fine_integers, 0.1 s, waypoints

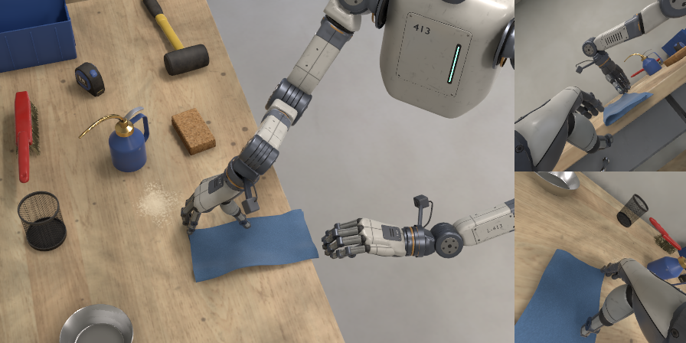R 522 -264 29, -4 10 -99, 48 -87 -11, 96, tips 15 -12 123, 21 106 124, 4 106 125, -13 107 121, -28 104 102. L 443 -31 14, 41 -68 -60, -31 52 -80, 44, tips 15 -17 125, 21 -76 125, 4 -76 125, -13 -77 122, -27 -79 109. Camera 1385 273 1436, -56 -29 -77, -47 88 1
52199,-26354,2948,-29340,-7541,257,9600,1508,-1204,12305,2122,10561,12426,387,10623,12521,-1253,10685,12148,-2811,10434,10224,44253,-3094,1415,-6930,25216,-12504,4401,1497,-1719,12464,2104,-7596,12511,399,-7643,12513,-1259,-7671,12159,-2743,-7888,10910

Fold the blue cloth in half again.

51222,-25800,5161,-29778,-8406,-22,9593,1488,-1146,12320,2117,10575,12440,393,10593,12560,-1219,10732,12193,-2846,10419,10166,44307,-3054,1435,-7034,25205,-12465,4404,1498,-1633,12421,2101,-7601,12508,463,-7695,12559,-1287,-7661,12184,-2734,-7894,10906
